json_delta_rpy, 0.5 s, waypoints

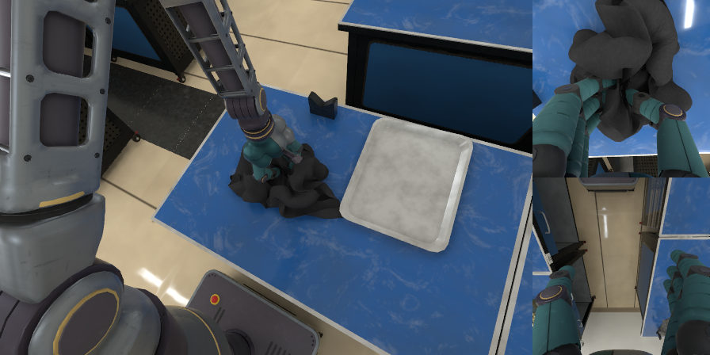R 713 116 348, 0 0 -100, 0 100 0, 202, tips 0 -119 232, 37 116 235, 0 116 235, -37 116 235. L -2 679 54, 1 6 -100, -19 -98 -6, 15, tips 0 20 229, 37 -19 233, 0 -23 234, -37 -24 234. Camera 338 351 867, -39 30 -87, 85 48 -22

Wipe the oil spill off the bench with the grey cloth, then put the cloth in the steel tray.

{"right": {"position": {"x": -0.2, "y": -0.2, "z": 0.0}, "rotation": {"roll": 0.1, "pitch": -0.1, "yaw": 0.0}}, "left": {"position": {"x": 5.8, "y": 3.7, "z": 77.6}, "rotation": {"roll": -1.5, "pitch": 0.3, "yaw": -3.5}, "grip": 0.00, "thumb": {"thumb_x": 0.0, "thumb_y": -14.6, "thumb_z": -5.9}, "index": {"index_x": 0.0, "index_y": 5.6, "index_z": -2.2}, "middle": {"middle_x": 0.0, "middle_y": 10.5, "middle_z": -3.3}, "ring": {"ring_x": 0.0, "ring_y": 11.1, "ring_z": -3.8}}}
